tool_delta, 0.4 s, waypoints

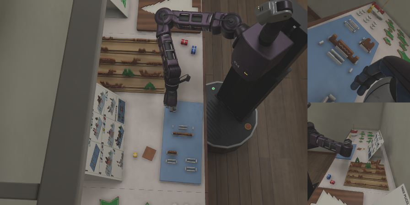R 101 1401 539, -1 100 -1, -5 -1 -100, 20, tips 13 23 105, 20 55 106, 5 55 105, -8 34 56, -18 32 50. Base. Camera 1485, 0 93 37, 100 0 0

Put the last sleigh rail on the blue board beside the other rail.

R430346491500500499501t500500500i500501500m500500500r500500500l500500500 B500500500
